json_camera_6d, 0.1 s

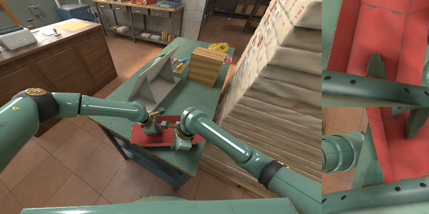R 59 181 547, -26 66 71, -3 -74 68, 0. L -5 131 639, 48 55 69, 3 77 -64, 0. Base. Head -2 50. Camera 590, 0 -64 -77
{"right": {"position": [0.059, 0.181, 0.547], "rotation": [-0.965, -0.156, -0.210, -0.028, -0.736, 0.676], "gripper": 0.000}, "left": {"position": [-0.005, 0.131, 0.639], "rotation": [0.878, -0.324, -0.352, 0.030, 0.772, -0.635], "gripper": 0.000}, "base": [0.000, 0.000, 0.000], "head": [-0.032, 0.875]}

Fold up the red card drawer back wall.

{"right": {"position": [0.057, 0.165, 0.560], "rotation": [-0.965, -0.146, -0.216, -0.028, -0.765, 0.643], "gripper": 0.000}, "left": {"position": [-0.005, 0.138, 0.645], "rotation": [0.881, -0.322, -0.348, 0.026, 0.766, -0.643], "gripper": 0.000}, "base": [0.000, 0.000, 0.000], "head": [-0.031, 0.875]}
